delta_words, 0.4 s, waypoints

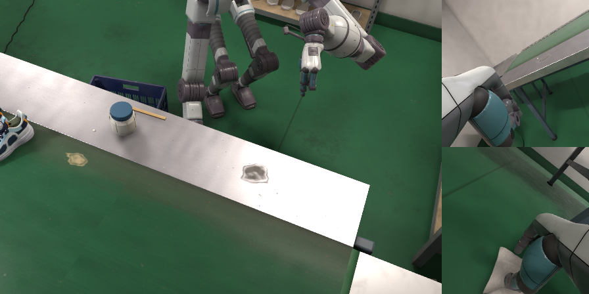R -53 1976 990, 0 100 1, -44 1 -90, 28, tips 22 25 153, 22 92 154, 9 55 93. L 344 1155 1126, -2 92 -39, 2 39 92, 0, tips 30 -54 100, 26 -60 154, 8 -54 93. Camera 1997, 3 80 60, 100 -4 0

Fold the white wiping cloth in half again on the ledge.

R right 6 down 1 away 3 tipaway 0 close 1t500500500i500499500m500500500 L right 0t500499500i500501500m501499500
